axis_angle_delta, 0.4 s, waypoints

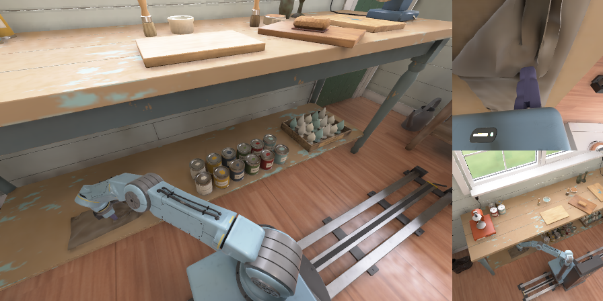R 565 478 218, -1 -1 -100, -94 -34 1, 0. Base. Camera 14 149 1015, 64 -31 -70, -43 -90 0

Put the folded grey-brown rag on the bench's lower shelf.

position: -0.6 -1.1 0.0; gripper: 0.0
base: 0.0 0.0 0.0
